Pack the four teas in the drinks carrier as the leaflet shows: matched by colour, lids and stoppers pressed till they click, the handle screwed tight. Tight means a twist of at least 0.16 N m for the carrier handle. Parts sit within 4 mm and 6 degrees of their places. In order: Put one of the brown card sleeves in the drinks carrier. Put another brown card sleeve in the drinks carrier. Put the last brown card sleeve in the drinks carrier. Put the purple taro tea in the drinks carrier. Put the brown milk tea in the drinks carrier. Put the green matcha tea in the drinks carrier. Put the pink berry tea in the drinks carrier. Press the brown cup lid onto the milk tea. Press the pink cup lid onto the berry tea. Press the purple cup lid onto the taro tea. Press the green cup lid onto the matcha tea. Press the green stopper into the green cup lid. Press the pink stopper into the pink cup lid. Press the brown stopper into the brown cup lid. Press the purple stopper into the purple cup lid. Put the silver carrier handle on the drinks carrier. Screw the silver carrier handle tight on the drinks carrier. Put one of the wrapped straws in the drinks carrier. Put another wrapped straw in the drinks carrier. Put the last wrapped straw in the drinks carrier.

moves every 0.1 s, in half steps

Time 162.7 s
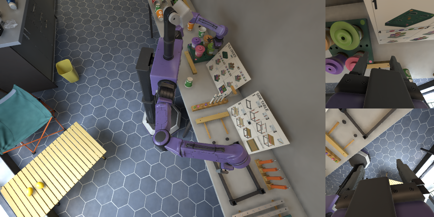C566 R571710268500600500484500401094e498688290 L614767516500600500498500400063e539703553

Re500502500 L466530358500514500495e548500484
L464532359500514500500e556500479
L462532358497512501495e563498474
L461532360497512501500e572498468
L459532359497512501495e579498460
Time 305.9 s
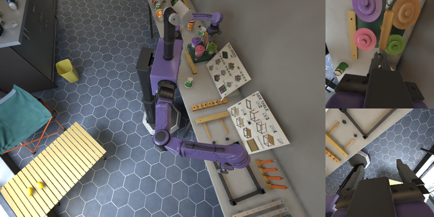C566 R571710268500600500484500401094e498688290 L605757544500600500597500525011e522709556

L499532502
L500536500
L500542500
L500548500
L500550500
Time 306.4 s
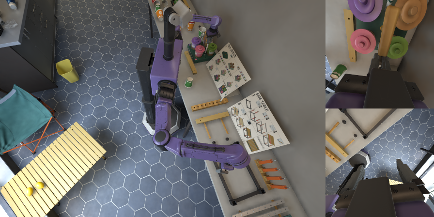C566 R571710268500600500484500401094e498688290 L605765544500600500597500525011e522709556

L500548500
L500534500
L500520500
hold
hold
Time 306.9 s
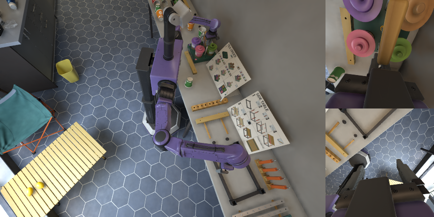C566 R571710268500600500484500401094e498688290 L605771544500600500597500525011e522710556

hold
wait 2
L500500500500500500514
L500500500500500500512
hold
hold
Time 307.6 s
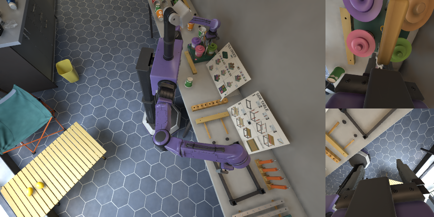C566 R571710268500600500484500401094e498688290 L605771544500600500597500525023e522710556

hold
hold
hold
L500480500
L500456500
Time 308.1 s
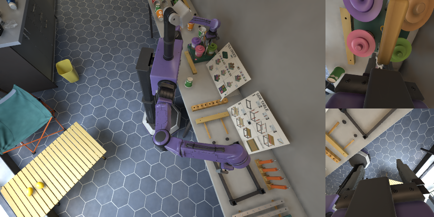C566 R571710268500600500484500401094e498688290 L605770544500600500597500525023e522710556

L498420499
L500394496
L501390482500504500500
L506404462500512500500
L511438428500524500500
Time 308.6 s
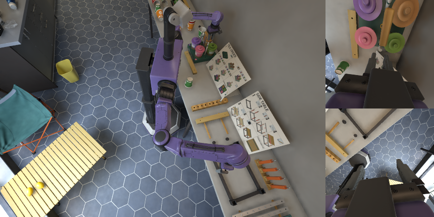C566 R571710268500600500484500401094e498688290 L605752541501600500597499523023e523708556

L519470395499536502500
L521494371499542502500
L524504359499546502500
L522510353500548500500
L523510352500548500500
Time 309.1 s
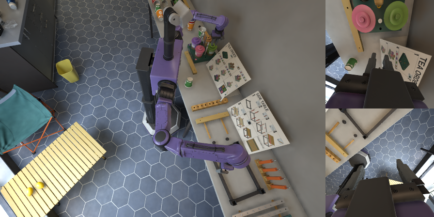C566 R571710268500600500484500401094e498688290 L609749518500600500600500496023e534704554

L523512352500548500500
L523512352500548500500
L524512350498550499500
L524512350498550499500
L524512350498550499500
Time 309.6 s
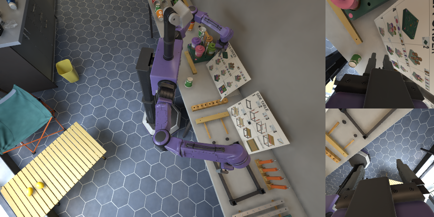C566 R571710268500600500484500401094e498688290 L614752488500600501593500463023e554696547

L523512352498548499500
L524512350498548499500e600480415
L524512350498548499500e596488405
L524512350498550499500e591496398
L524512350498550499500e585500389
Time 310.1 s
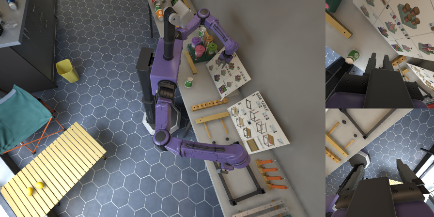C566 R571710268500600500484500401094e498689290 L619754459500600501576501435023e574691529

L524510350498548499500e577504383
L525510348498548499500e567510379
L524510350498548499500e559514374
L524512350498548499500e549516367
L525512353498548499500e538520365
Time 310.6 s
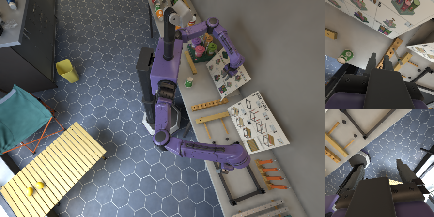C566 R571710268500600500484500401094e498688290 L624756430500600501550501414023e588693505

L525512357498546499500e527520365
L519510379498540499500e517522383
L514508407498532499500e507520412
L510506443
L507502472
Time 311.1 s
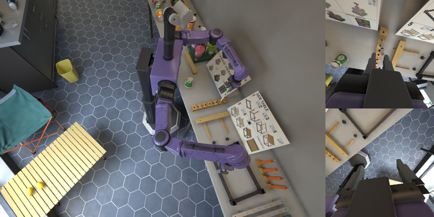C566 R571710268500600500484500401094e498688290 L627758407499600501527501404023e591696483

hold
hold
hold
hold
L498516499
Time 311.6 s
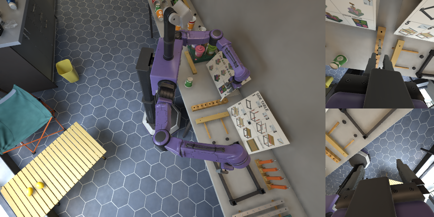C566 R571710268500600500484500401094e498688290 L628758406500600500526500403023e591697482

L498534499
L498550499
L500554500
L500554500e501530498
L499550502e502530501
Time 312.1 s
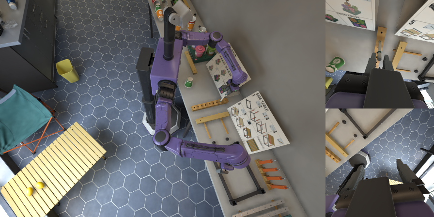C566 R571710268500600500484500401094e498688290 L627768406500600500526500403023e592700481

L498536499
hold
L500508500
L500502500498500499485
hold
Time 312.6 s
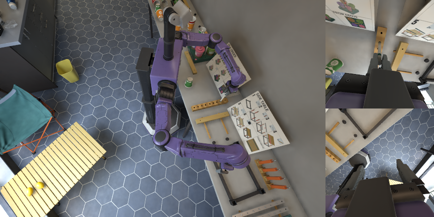C566 R571710268500600500484500401094e498688290 L627771406500600500526500403014e592703481

hold
hold
L500496500
L500482500500500500496
L500462500
L500438500e499470506
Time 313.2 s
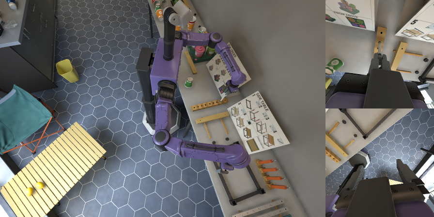C566 R571710268500600500484500401094e498688290 L627769406500600500526500403011e592702481

L499422502e499464506
L499420502e498460503
L499428502e497466505
L500452500
L500474500
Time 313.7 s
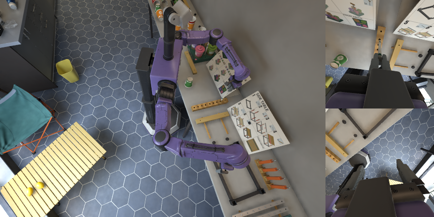C566 R571710268500600500484500401094e498688290 L627755406500600499526499403011e591695482

hold
hold
hold
hold
L498498520500506500500
L494496543500512500500
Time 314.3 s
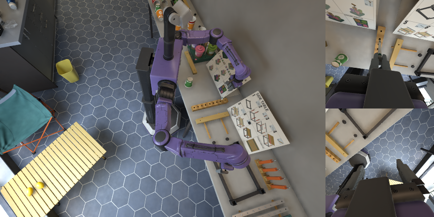C566 R571710268500600500484500401094e498688290 L627754406500600500525500403011e591695482

L487492578500522500500e495498580
L482488607500528500500e488498604
L479486629502534501500e478504626
L477484639502536501500e468506632
L475484643502538501500e459504627
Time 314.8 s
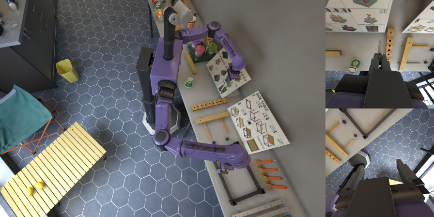C566 R571710268500600500484500401094e498688290 L624752426501600499507499400011e588695503

L474486645502540501500e449506625
L474486645502540501500e439508622
L476484646502540501500e430510617
L476484646502540501500e426516608
L476486646502540501500e420516599
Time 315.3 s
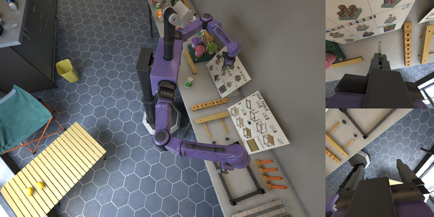C566 R571710268500600500484500401094e498688290 L620749454501600499480499402011e576697527

L476486646503540502500e411512594
L476486646503540502500e406512587
L476484646502540501500e401516579
L476484646502538501500
L475486647502538501500
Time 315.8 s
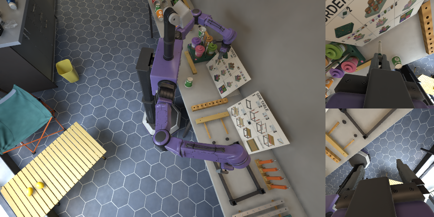C566 R571710268500600500484500401094e498688290 L615746483501600499454500411011e558700545

L475486647502540501500
L476488646502540501500
L476490646502540501500
L476500646502540501500
L475514643502538501500
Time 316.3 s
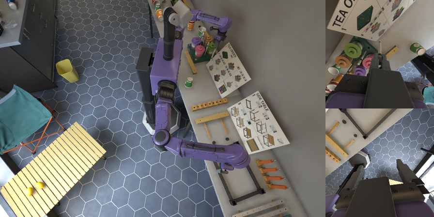C566 R571710268500600500484500401094e498688290 L611744511501600499432500426011e539702553

L477540632502536501500
L480562615502530501500
L486568589502524501500
L489562563503518499500
L495540536
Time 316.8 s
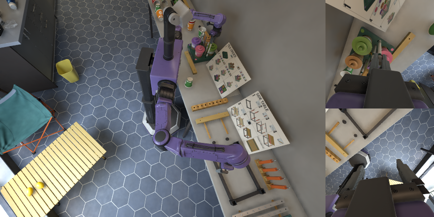C566 R571710268500600500484500401094e498688290 L607754533500600500419500442011e527704556

L496522519
hold
hold
hold
hold
L500512500
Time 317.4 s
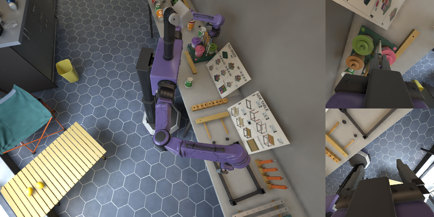C566 R571710268500600500484500401094e498688290 L607757535500600500418501443011e525704556

L500524500
L498534499
L500536500
L500542500
L500548500
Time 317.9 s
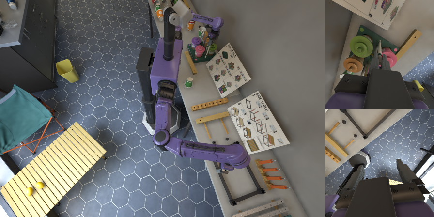C566 R571710268500600500484500401094e498688290 L607763535500600500418500443011e525705556

L500552500
L500550500
L500534500
hold
L500506500
